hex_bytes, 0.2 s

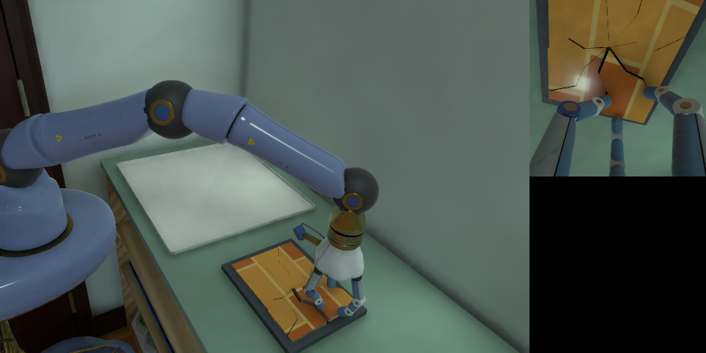R 171 577 539, 0 100 0, 94 0 34, 48, tips 0 -20 146, 42 26 147, -25 13 147. Base. Camera 616, 4 50 86, 100 -8 0

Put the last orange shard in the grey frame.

8087E4802800800800C30800800800800800800800800800800800800
